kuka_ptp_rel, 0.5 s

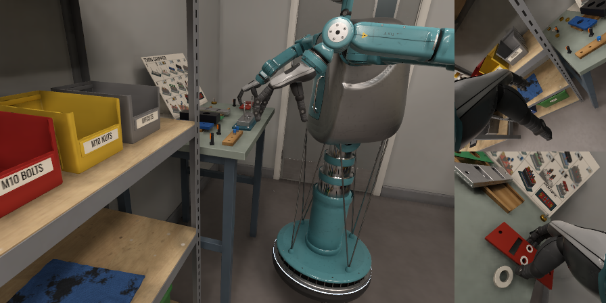R joints 94 86 -116 130 30 -54 80, 410 -378 867, 0 0 -100, 98 -21 0, 53, tips 15 12 125, 24 80 125, 7 80 125. L joints 98 121 -84 137 83 -59 19, 319 449 1023, 0 0 -100, -100 0 0, 96, tips 15 12 123, 21 -106 124, 4 -106 125. Torso joints 295. Base. Camera 403 1172 1210, 7 -92 -37, -100 -8 3

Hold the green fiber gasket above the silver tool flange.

R: GRIP(64.6)
R: SET_thumb({thumb_x -0.2, thumb_y -5.9, thumb_z 0.0})
R: SET_index({index_x 0.2, index_y 5.8, index_z 0.0})
R: SET_middle({middle_x -0.1, middle_y 6.5, middle_z 0.2})
